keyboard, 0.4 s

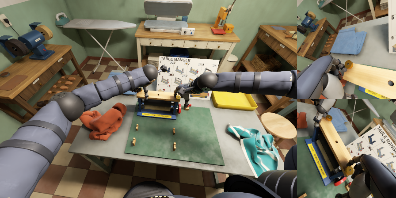R 179 503 424, 4 100 -8, -40 9 91, 51, tips 15 4 124, 18 96 125, 6 44 74, -10 40 66, -21 40 59. L -38 502 479, 6 100 -6, 61 -8 -79, 44, tips 15 -4 125, 14 -83 126, 6 -43 74, -10 -40 66, -21 -39 60. Base. Camera 708, 0 75 66, 100 0 0

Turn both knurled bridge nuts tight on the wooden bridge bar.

R> d25 s7 x5 index -2 -5 1 L> d9 w17 z4 index 1 3 0
